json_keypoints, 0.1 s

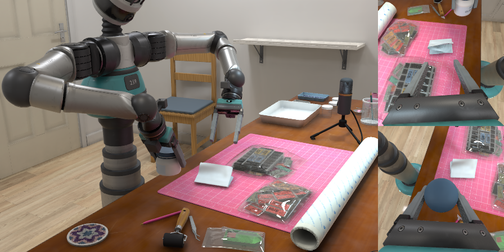R 318 -127 99, -11 56 -82, 98 17 -1, 66. L 350 116 96, 20 -69 -70, -96 -28 0, 66. Camera 984 -990 549, -54 78 -31, 83 56 -3
{"right": {"points": [330.8, -194.5, 197.8, 276.0, -134.8, 99.5, 360.3, -119.9, 98.9]}, "left": {"points": [326.0, 197.9, 180.2, 309.3, 103.6, 96.1, 391.4, 127.7, 96.3]}}

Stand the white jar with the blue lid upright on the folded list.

{"right": {"points": [352.1, -153.3, 199.8, 300.7, -92.8, 101.4, 379.1, -79.1, 101.0]}, "left": {"points": [325.9, 198.0, 180.2, 309.2, 103.7, 96.3, 391.3, 127.8, 96.4]}}
